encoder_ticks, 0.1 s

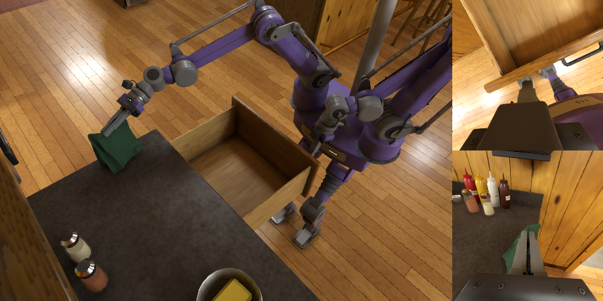R joints 22 36 105 67 32 108, 754 -368 386, 93 15 -34, 16 -99 0, 3. L joints -40 -18 139 -9 74 20, 151 32 181, 16 -6 -98, -35 -94 0, 0. Torso joints 281. Camera 919 422 1149, -42 -49 -77, -77 64 1
2296,2459,3239,2811,2417,3280,3,1595,1848,3635,1950,2894,2278,0,281

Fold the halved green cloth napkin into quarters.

2345,2513,3199,2839,2461,3247,5,1595,1848,3635,1950,2894,2278,0,281
